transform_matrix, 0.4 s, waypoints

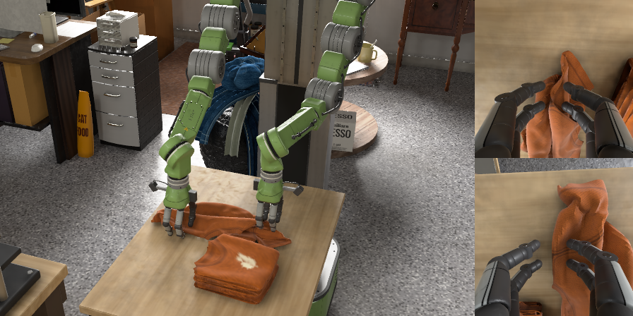R 618 -157 21, 0 0 -100, -100 0 0, 40, tips 19 -28 147, 18 28 147, -18 28 147, -18 -28 147. L 534 85 43, 0 0 -100, 100 4 0, 27, tips 18 22 147, 18 -21 147, -18 -22 146, -18 21 147. Base. Camera 1812 428 1024, -82 -28 -50, -33 94 1
right matrix: -0.003 -1.000 -0.001 0.618 -1.000 0.003 -0.001 -0.157 0.001 0.001 -1.000 0.021; gripper: 0.040; thumb: 0.019 -0.028 0.147; index: 0.018 0.028 0.147; middle: -0.018 0.028 0.147; ring: -0.018 -0.028 0.147
left matrix: -0.036 0.999 0.004 0.534 0.999 0.036 0.002 0.085 0.002 0.004 -1.000 0.043; gripper: 0.027; thumb: 0.018 0.022 0.147; index: 0.018 -0.021 0.147; middle: -0.018 -0.022 0.146; ring: -0.018 0.021 0.147
base: 0.000 0.000 0.000

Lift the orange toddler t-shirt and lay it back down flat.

right matrix: -0.002 -1.000 0.001 0.617 -1.000 0.002 -0.002 -0.157 0.002 -0.001 -1.000 0.010; ring: -0.018 -0.029 0.147
left matrix: -0.040 0.999 0.008 0.534 0.999 0.040 0.000 0.085 0.000 0.008 -1.000 0.032; thumb: 0.018 0.022 0.146
base: 0.000 0.000 -0.001
